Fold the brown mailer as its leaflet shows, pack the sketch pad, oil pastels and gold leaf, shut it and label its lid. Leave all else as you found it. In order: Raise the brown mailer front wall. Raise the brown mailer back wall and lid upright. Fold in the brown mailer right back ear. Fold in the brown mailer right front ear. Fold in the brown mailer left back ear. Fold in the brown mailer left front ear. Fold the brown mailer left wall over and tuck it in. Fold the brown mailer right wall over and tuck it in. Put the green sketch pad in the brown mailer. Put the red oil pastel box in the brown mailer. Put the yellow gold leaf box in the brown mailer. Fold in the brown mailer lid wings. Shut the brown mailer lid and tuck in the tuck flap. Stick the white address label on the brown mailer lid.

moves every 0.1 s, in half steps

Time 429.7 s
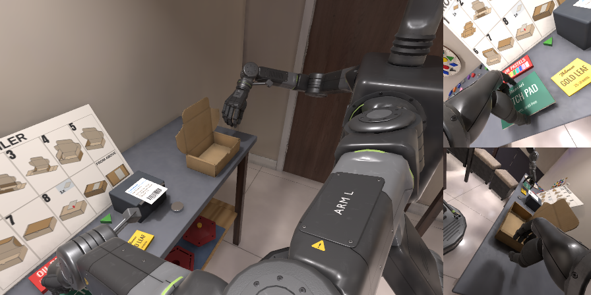C534 R521615473493599488451486414029t515525624i521569625m504569625r487570622l473572609e609582500 L434630315500600500591500458056t515502625i515405626m507456567r491460560l479460554e518555265

L507472500
L507476500m500500497r499499498l500500498
L507480500
Lm500499498r499499499l500499499
L503492500
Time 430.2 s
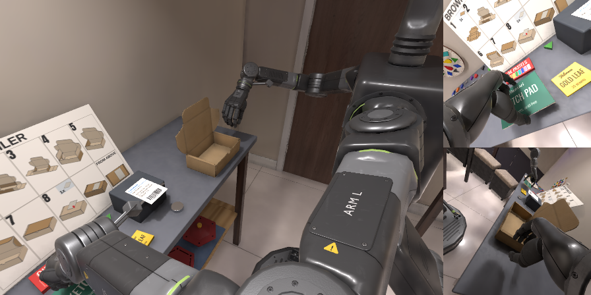C534 R521615473493599488451486414029t515525624i521569625m504569625r487570622l473572609e609582500 L435626315500600500591500458057t515502625i515405626m507456563r490459557l479459552e520554263

hold
Lt500478501r500498499
hold
L504496502
L511488512
L521478522500502500500
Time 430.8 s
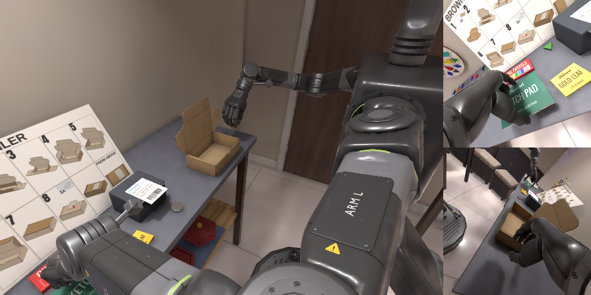C534 R521615473493599488451486414029t515525624i521569625m504569625r487570622l473572609e609582500 L436625316500600500591500458057t515502625i515405626m506455562r490457556l478458551e520553263

L536462536
L546454546
L553452556500502500500
L552458561
L550468565
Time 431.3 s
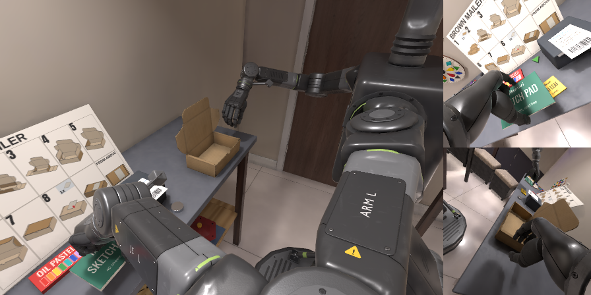C534 R521615473493599488451486414029t515525624i521569625m504569625r487570622l473572609e609582500 L447616327500600500590500457057t515502625i515405626m506455562r490457556l478458551e523552261

L549476568499502498500
L548482574
L548484576500504500500
L548486576
L548488574
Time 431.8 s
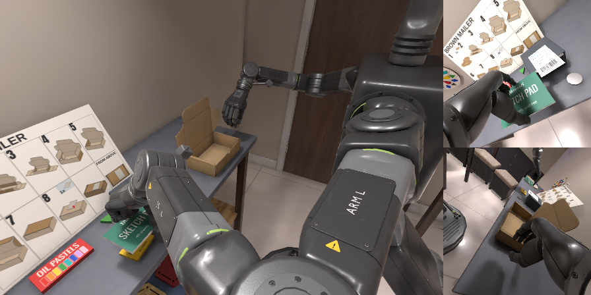C534 R521615474493599488451486414029t515525624i521569625m504569625r487570622l473572609e609582500 L458612344500600500589500455057t515502625i515405626m506455562r490457556l478458551e519553264

L547494575
L544498577500502500500e460510537
L541500577
L541498577500502500500
R501498502 L541500577
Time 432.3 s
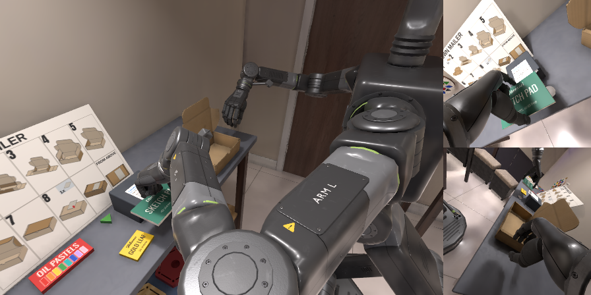C534 R521615474493599488451486414029t515525624i521569625m504569625r487570622l473572609e609582500 L467612362500600500589500454057t515502625i515405626m506455562r490457556l478458551e509556273

L541500577500502500500
L541500577500502500500
L543498580
L543494583500502500500
L540492582500502500500e459512579
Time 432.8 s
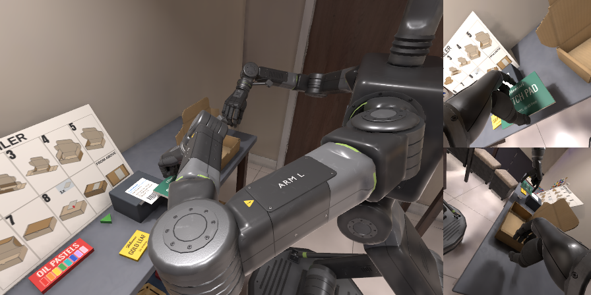C534 R521615474493599488451486414029t515525624i521569625m504569625r487570622l473572609e609582500 L477612381500600500588500453057t515502625i515405626m506455562r490457556l478458551e499561288

L539492581
L540494579500502500500
L539500581
L536502580
L533504580e480512591
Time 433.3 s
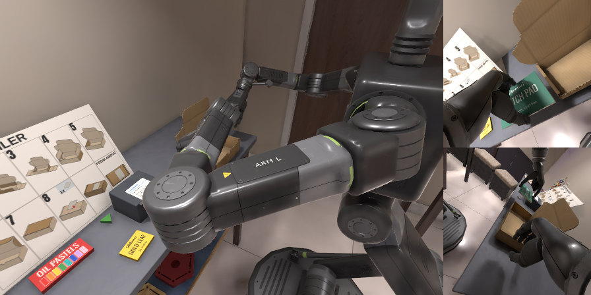C534 R521615474493599488451486414029t515525624i521569625m504569625r487570622l473572609e609582500 L485612401501600500588499452057t515502625i515405626m506455562r490457556l478458551e491565308

L536504580
L534504581
L533506580
L531508581e501510590
L530508579
